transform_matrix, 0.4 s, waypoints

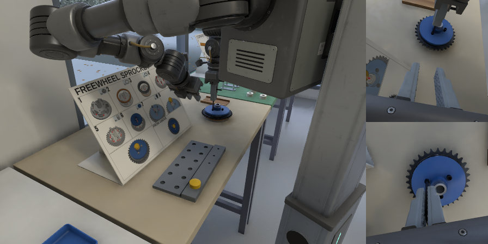R 419 -114 978, 1 1 -100, 40 -92 0, 5. L 374 38 1030, 24 -66 -71, -94 -34 0, 24. Base. Camera -264 600 1358, 70 -56 -45, -63 -78 0
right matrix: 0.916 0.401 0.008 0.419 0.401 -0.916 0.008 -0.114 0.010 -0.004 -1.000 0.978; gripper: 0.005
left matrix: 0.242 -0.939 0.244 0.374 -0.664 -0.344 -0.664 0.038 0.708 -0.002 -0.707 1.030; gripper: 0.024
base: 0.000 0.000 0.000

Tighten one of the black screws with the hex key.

right matrix: 0.662 0.749 0.002 0.418 0.749 -0.662 0.006 -0.114 0.006 -0.003 -1.000 0.984; gripper: 0.000
left matrix: 0.249 -0.939 0.238 0.374 -0.663 -0.344 -0.664 0.038 0.706 0.007 -0.709 1.030
